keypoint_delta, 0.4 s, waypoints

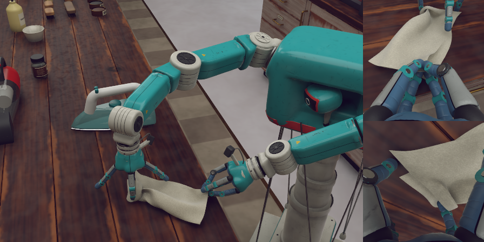R -135 807 859, 1 100 -3, 15 -3 -99, 86, tips 0 -56 121, 96 0 108, 0 43 123, -93 0 111. L 73 782 821, -87 49 -3, -37 -62 70, 0, tips 0 5 124, 7 0 127, 0 -6 126, -6 0 125. Camera 819, 0 57 82, 100 0 0

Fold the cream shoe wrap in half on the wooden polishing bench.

R500501497502500496497500504t500510502i500500500m500506499r497500497 L500500500t500487493i477500486m500522486r520500487
